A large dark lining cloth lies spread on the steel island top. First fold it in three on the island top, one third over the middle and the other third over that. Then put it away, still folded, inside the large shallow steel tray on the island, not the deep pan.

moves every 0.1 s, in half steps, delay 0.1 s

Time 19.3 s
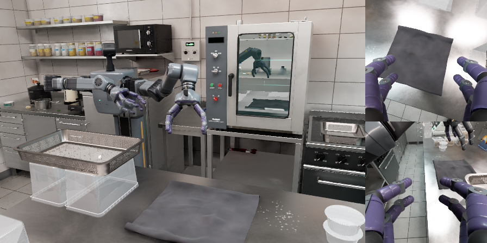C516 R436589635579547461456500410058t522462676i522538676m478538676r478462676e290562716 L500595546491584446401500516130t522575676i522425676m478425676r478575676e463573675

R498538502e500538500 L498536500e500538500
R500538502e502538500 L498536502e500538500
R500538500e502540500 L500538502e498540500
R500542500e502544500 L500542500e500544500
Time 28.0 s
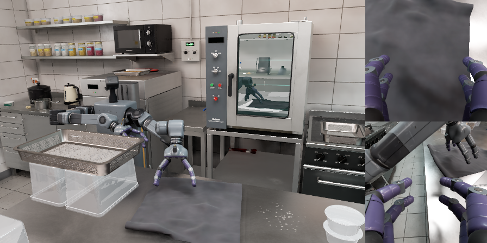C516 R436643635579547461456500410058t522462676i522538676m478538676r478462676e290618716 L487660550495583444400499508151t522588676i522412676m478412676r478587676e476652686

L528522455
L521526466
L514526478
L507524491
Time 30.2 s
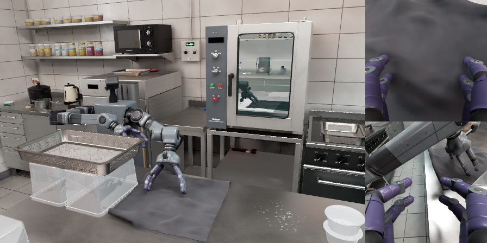C516 R436642635579547461456500410058t522462676i522538676m478538676r478462676e290618716 L474669556488582444402500522151t522588676i522412676m478413676r478587676e482657693

hold
L500496500
L504486498
L513476491
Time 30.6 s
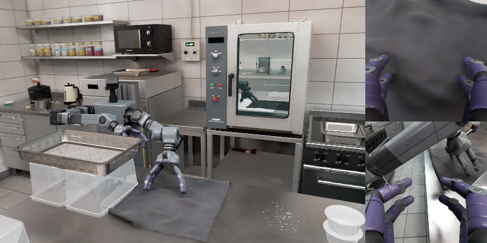C516 R436642635579547461456500410058t522462676i522538676m478538676r478462676e290618716 L474669556488582444402500522151t522588676i522412676m478412676r478587676e482656693

L524470483500498500500
L540478476500494500500
L551490469500494500500
L547504471498494500500
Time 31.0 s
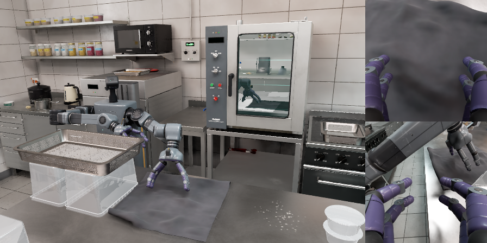C516 R436642635579547461456500410058t522462676i522538676m478538676r478462676e290618716 L479664553488582444402500520151t522588676i522412676m478412676r478587676e478653688

L538514478
L523522488
L512522495500498498500
L504520500
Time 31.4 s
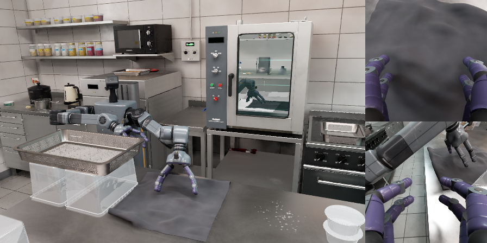C516 R436642635579547461456500410058t522462676i522538676m478538676r478462676e290618716 L488666548489582444402499518151t522588676i522412676m478412676r478587676e473651684

L502512500
L502504500
Lr500500501
hold
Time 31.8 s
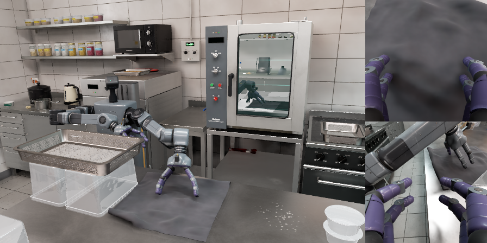C516 R436642635579547461456500410058t522462676i522538676m478538676r478462676e290618716 L488669547490582444402500518151t522588676i522412676m478413676r478588675e473652684

Lr500499501
L498504498
L495504490498500500500
L494504481494500501500
L489504467490500501500
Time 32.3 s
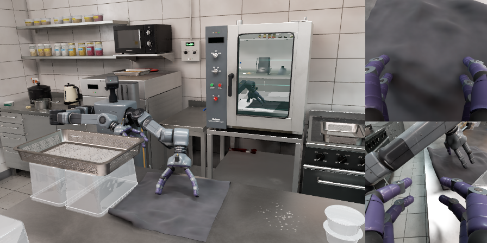C516 R436642635579547461456500410058t522462676i522538676m478538676r478462676e290618716 L488669547490582443402500518151t522588676i522412676m478412676r478588676e473652684

L483504455486500501500r500498500
L481504448484500502500m500500501r500498501
L483504450484500502500
L488504459488498501500r500498501
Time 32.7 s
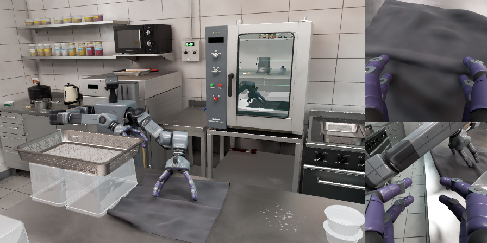C516 R436642635579547461456500410058t522462676i522538676m478538676r478462676e290618716 L485669538489576436402500518151t522588676i522412676m478411676r478588676e468651680

L491504473492498501500m500502501
L495504486
L497504494r500498500
L500504496498500500500m500503500
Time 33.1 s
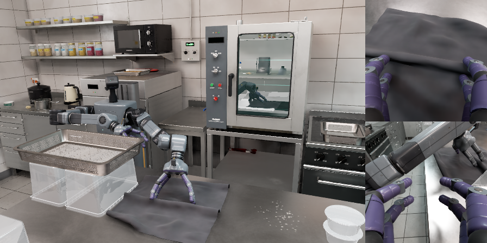C516 R436642635579547461456500410058t522462676i522538676m478538676r478462676e290618716 L483669532488572432402500517151t522588676i522412676m478411676r478588676e464651678

hold
Lm500503500
L498504500
Lm500502501r500499501
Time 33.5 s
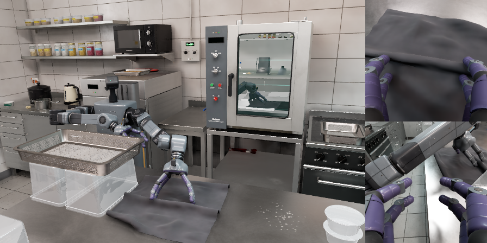C516 R436642635579547461456500410058t522462676i522538676m478538676r478462676e290618716 L483669532488572432402500517151t522588676i522412676m478413676r478587676e464651678

hold
hold
R499506492 L503504494496500500500m500501501
R500514484500500498500 L509504485490500501500
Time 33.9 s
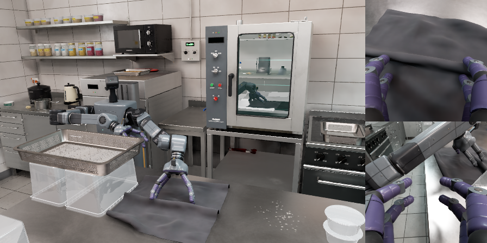C516 R436642635579547461456500410058t522462676i522538676m478538676r478462676e290618716 L483668532488572431402500517151t522588676i522412676m478413676r478587676e465651678

R499526474497502494500 L515506474482498502500
R500534466497504492500 L519506466476496504500
R500536460497504492500 L518506464474496505500
R499536456495504492500 L512506463476498504500
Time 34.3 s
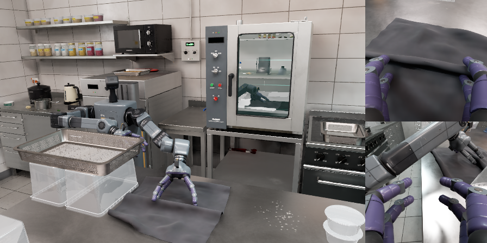C516 R436648629580543459454500411058t522462676i522538676m478538676r478462676e292623715 L487668526488561422401500516151t522588676i522412676m478413676r478588676e465653678

R499530456495504492500 L495506466482498502500
R499524456495504490500e517522494 L475506470488498501500m500501500
R499520456495504492500e516520496 L461506476m500501500e485506495
R498516460497504494500e516522496 L458504480498498500500m500501500
